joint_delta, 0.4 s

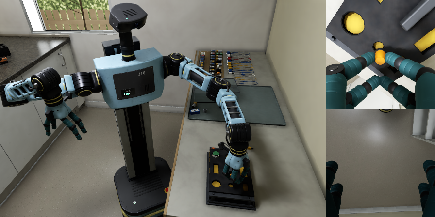R joints 146 84 -113 124 114 -113 -11, 329 -335 319, 0 0 -100, 57 82 0, 112, tips 19 -66 131, 19 66 131, -19 66 131, -19 -66 131. L joints 79 26 -73 52 -108 88 127, 638 237 114, 10 1 -100, -23 97 -1, 10, tips 19 12 130, 19 -14 131, -19 -7 128, -19 5 128. Torso joints 681. Base. Camera 1100 -206 881, -77 27 -58, 36 93 -5

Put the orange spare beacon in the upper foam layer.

R500501500500500500500500t500500500i500500500m500500500r500500500 L490470491453491471477490t500490496i500517492m500507496r500492496 B500500500
